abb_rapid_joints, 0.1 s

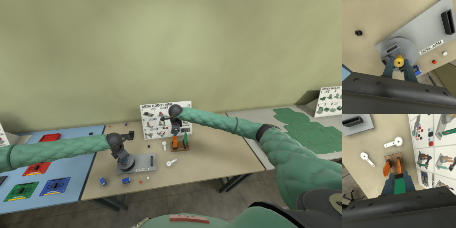R joints 50 39 -71 113 -121 94 -21, 652 -110 164, 0 0 -100, 100 -4 0, 24. L joints 64 58 -100 124 58 -72 -155, 536 249 101, 0 1 -100, -73 -68 -1, 25. Torso joints 929. Base. Camera 146 -9 843, 72 -10 -69, -14 -99 0
T_ROB_R: MoveAbsJ [50.5,39.3,-70.5,112.8,-120.6,94.2,-21.0], vmax, fine, tool0;
T_ROB_R: g_MoveTo 23.6;
T_ROB_L: MoveAbsJ [64.2,58.3,-100.5,124.2,58.4,-72.2,-154.8], vmax, fine, tool0;
T_ROB_L: g_MoveTo 24.7;
Set_torso [929.3];
Set_base [0.0,0.0,0.0];

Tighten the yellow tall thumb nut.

T_ROB_L: MoveAbsJ [64.1,58.5,-100.3,124.2,58.7,-71.8,-155.2], vmax, fine, tool0;
T_ROB_L: g_MoveTo 40.2;
Set_base [0.1,0.0,0.0];
